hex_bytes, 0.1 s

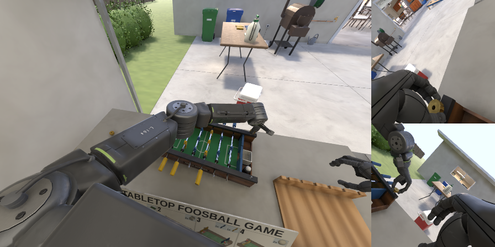R 471 386 138, 1 91 41, 2 -41 91, 38, tips 12 14 105, 20 64 105, 5 65 105, -8 34 56, -18 33 50. L 345 502 390, 0 100 0, -77 0 -64, 18, tips 13 -25 105, 20 -54 105, 5 -57 105, -8 -36 49, -18 -35 44. Base. Camera 610, 0 75 66, 100 0 0

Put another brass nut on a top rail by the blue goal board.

8008008008008008008958008008008008008008008008008008008008008008007FD7ED80F800800800F4B7FF80D80080080080080080080080080D80D7FD80D80C800800800
